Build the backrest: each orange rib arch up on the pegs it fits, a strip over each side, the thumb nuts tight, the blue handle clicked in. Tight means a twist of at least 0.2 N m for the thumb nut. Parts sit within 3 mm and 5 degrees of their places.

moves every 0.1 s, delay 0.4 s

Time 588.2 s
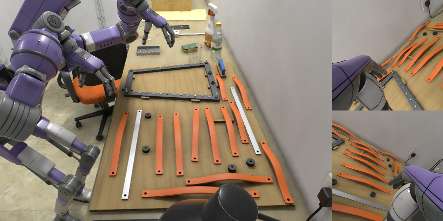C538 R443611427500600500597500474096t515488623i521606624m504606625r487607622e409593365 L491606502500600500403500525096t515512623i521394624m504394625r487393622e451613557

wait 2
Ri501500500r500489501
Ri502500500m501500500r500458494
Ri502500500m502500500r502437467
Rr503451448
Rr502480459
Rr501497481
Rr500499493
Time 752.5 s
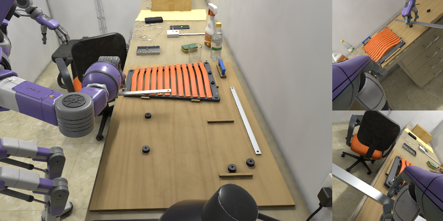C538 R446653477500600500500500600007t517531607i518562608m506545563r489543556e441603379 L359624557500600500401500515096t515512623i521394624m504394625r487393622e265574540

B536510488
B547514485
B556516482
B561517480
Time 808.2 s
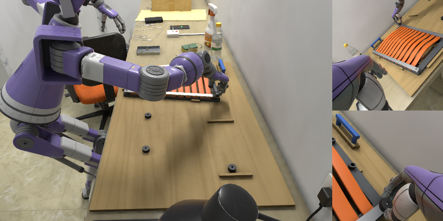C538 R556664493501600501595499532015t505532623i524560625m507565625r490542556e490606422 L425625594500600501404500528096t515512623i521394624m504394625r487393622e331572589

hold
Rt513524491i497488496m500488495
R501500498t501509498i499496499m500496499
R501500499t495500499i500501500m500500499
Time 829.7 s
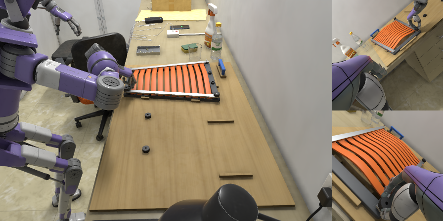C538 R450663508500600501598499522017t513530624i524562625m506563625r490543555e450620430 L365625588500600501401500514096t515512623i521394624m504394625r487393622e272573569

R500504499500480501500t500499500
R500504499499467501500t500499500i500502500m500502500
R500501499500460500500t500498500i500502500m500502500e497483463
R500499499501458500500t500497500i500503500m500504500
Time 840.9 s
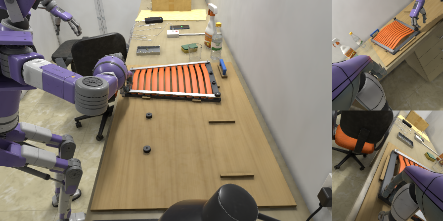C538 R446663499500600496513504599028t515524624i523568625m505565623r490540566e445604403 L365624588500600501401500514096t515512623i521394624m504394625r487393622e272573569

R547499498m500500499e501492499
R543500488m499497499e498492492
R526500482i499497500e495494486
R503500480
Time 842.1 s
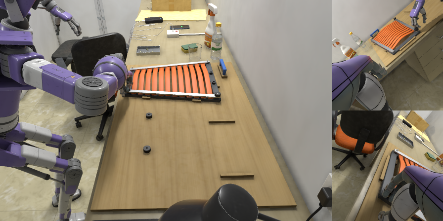C538 R446663499500600496513504599028t515524624i523568625m505564623r490540566e445604403 L365624588500600501401500514096t515512623i521394624m504394625r487393622e272573569

R526500508505500500500m500499500
R519501503504500499500
hold
R501500500501500500500
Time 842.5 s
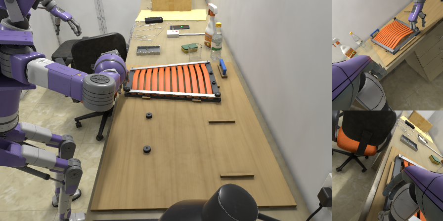C538 R445664507500600495512505599032t515524624i524570626m507571626r490540566e449606410 L365624588500600501401500514096t515512623i521394624m504394625r487393622e272573569

hold
hold
Rt500502501i500496500m500496500
R500501500t500504501i500494500m500494500
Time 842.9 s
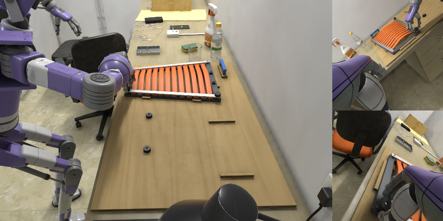C538 R452664508500600500512500599031t515524624i524570626m506570626r490540566e449605410 L365624588500600501401500514096t515512623i521394624m504394625r487393622e272573569

Rt500505500i500494500m500494500
Rt500507500i500494500m500494500
R500500500500501500500i500493500m500494500
Rt501506499i499496499m500497499
Rt502518494i498491497m499492496r500500498
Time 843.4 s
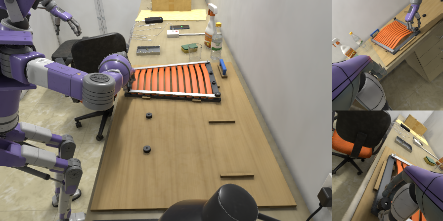C538 R452664508500600500512500599026t515525625i524567626m506567626r490540566e449605410 L365624588500600500401500514096t515512623i521394624m504394625r487393622e272573569

R499501499500502500500t503529488i497486494m499487493r500500497
R499500500500512500500t504531486i497484493m499485492r500500497
R499500500500523500500t505532487i497482493m499484492r500500497
R500500500500530500500r500500497
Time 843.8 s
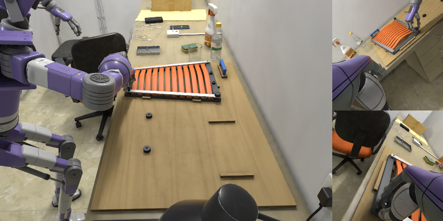C538 R452664508500600500513500599020t515528625i525563627m506562627r490540566e449606410 L365625588500600500401500514096t515512623i521394624m504394625r487393622e272573569

R500499500500531500500r500500497
R501500499499532500500t511532487m500482492r500501497
R500500500499531500500
R500500500500531500500t512531487i497484494r500501497e504509521
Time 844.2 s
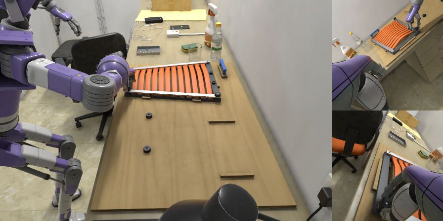C538 R451664508500600500529500596017t511530624i524562625m505562625r490540563e448607410 L365625588500600500401500514096t515512623i521394624m504394625r487393622e272573569

R500500500500531500500
R500500499500531500500
R499500499499529500500t513532487r500501499
R499500500499519500500
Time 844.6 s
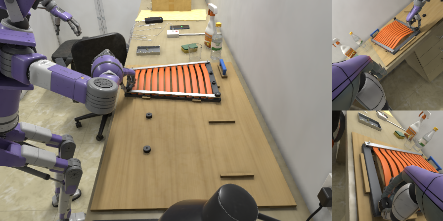C538 R451664508500600500567500575016t510530624i524561625m506563625r490541559e449612415 L365624588500600500401500514096t515512623i521394624m504394625r487393622e272573569

hold
Rt515532487
hold
Rt512525491i497488495m499486494
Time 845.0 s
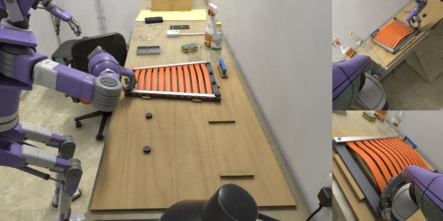C538 R451664508501600501591499540016t509531624i525560625m506563626r490542556e450617425 L365625588500600500401500514096t515512623i521394624m504394625r487393622e272572569

R500500499500500501500t504509498i499496499m500495498
Rt499500500i500501500m500501500
R500500500t500499500i500501500m500501500
Rt500498500i500501500m500502500
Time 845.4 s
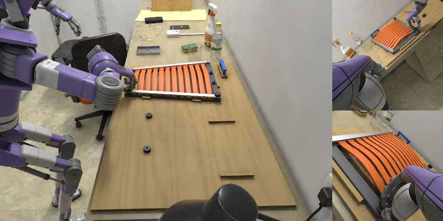C538 R451664508501600500594499534016t510530624i525560625m506563626r490543556e450618427 L365625588500600500401500514096t515512623i521394624m504394625r487393622e272572569

R500499500500499500500t501498500i500502500m500502500
R500499500500495500500t502495500i500506500m500505500r500499501
R500500501500479500500t503496500i499506500m500505500r500499505e500489482
R500500500500462500500t504498500m500502500r500498506
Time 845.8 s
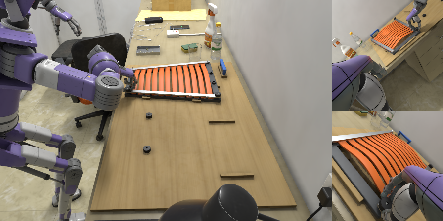C538 R451664508500600500594500534020t509529624i526563626m506564626r490543556e450618427 L365625588500600500401500514096t515512623i521394624m504394625r487393622e272572569

R500500499500452500500i499501500r500498506
R500500499501449500500t502501500i499500500r500499505
R501500500501450501500e497479476
R501499500501453501500t501501500e501476488
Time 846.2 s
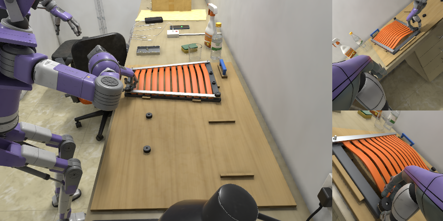C538 R451664509500600500589500545029t511524624i525568626m506569626r490542558e450616424 L365625588500600500401500514096t515512623i521394624m504394625r487393622e272572569

R502498500501468500500t501500500r500500501
R502498500502486500500
hold
R500500500
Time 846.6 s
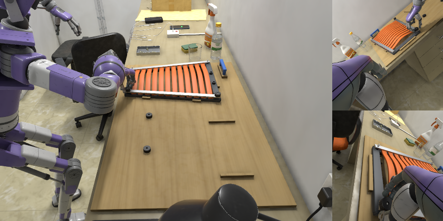C538 R451665508500600499540501592029t514525624i524569626m506569626r490540565e449609412 L365625588500600500401500514096t515512623i521394624m504394625r487393622e272573569

Rt500501500i500498500m500498500
R500501500t500504500i500494500m500494500
R501501499i500494500
Rt500504500i500494500m500494500
